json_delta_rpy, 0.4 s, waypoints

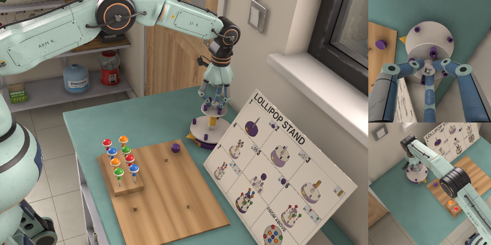R 676 -11 143, -1 -3 -100, 98 -20 -1, 19, tips 0 -19 146, 13 7 145, -16 10 146. Base. Camera 114 -968 911, 34 71 -61, 92 -38 6

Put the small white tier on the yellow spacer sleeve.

{"arm": {"position": {"x": 0.3, "y": -0.1, "z": -11.4}, "rotation": {"roll": 0.0, "pitch": 0.0, "yaw": -0.1}, "grip": 0.03, "thumb": {"thumb_x": 0.0, "thumb_y": 17.0, "thumb_z": -8.0}, "index": {"index_x": -13.0, "index_y": -7.0, "index_z": -7.0}, "middle": {"middle_x": 18.0, "middle_y": -16.0, "middle_z": -12.0}}, "base": {"forward": 0.2, "left": -0.1, "turn_left": 0.0}}
